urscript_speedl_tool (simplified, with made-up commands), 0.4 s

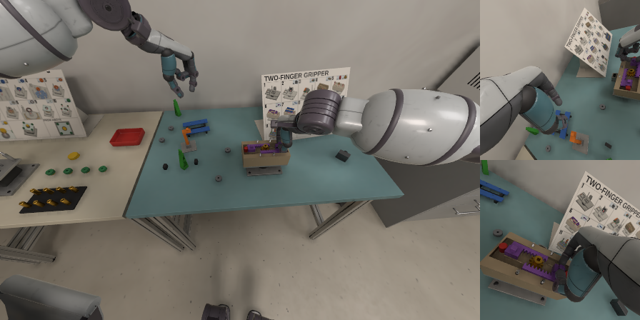R 157 446 439, -4 100 -1, 1 1 100, 4, tips 24 40 134, 27 73 137, 9 56 78. L -180 262 517, 0 100 0, -59 0 -80, 14, tips 21 -34 153, 23 -82 154, 8 -55 93. Base. Head 11 51. Camera 559, 0 77 63, 100 0 0

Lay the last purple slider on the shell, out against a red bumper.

right: speedl(in_tool([-0.001, 0.000, 0.014, 0.00, -0.06, 0.00]), a=5)
right: rq_move(255)
right: set_thumb([0.000, 0.000, 0.000])
right: set_index([0.000, 0.000, 0.000])
right: set_middle([0.000, 0.000, 0.000])
left: speedl(in_tool([0.000, 0.000, 0.000, 0.00, 0.00, 0.00]), a=5)
left: rq_move(226)
left: set_thumb([0.000, 0.000, 0.000])
left: set_index([0.000, 0.000, 0.000])
left: set_middle([0.000, 0.000, 0.000])
set_base([0.000, 0.000, 0.000])
set_head([0.00, 0.00])
